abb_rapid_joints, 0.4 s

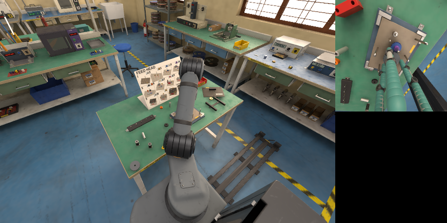R joints 28 20 44 92 -14 52 -37, 473 -382 51, 0 0 -100, -42 -91 0, 53. Torso joints 727. Base. Camera 5 122 762, 56 -40 -72, -58 -81 0
MoveAbsJ [28.0,20.3,43.7,91.8,-13.7,51.8,-37.0], vmax, fine, tool0;
g_MoveTo 53.1;
Set_torso [726.9];
Set_base [0.0,0.0,0.0];

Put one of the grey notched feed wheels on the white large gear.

MoveAbsJ [28.0,20.4,43.9,91.9,-13.7,51.5,-36.9], vmax, fine, tool0;
g_MoveTo 67.3;
Set_base [0.0,0.1,0.0];
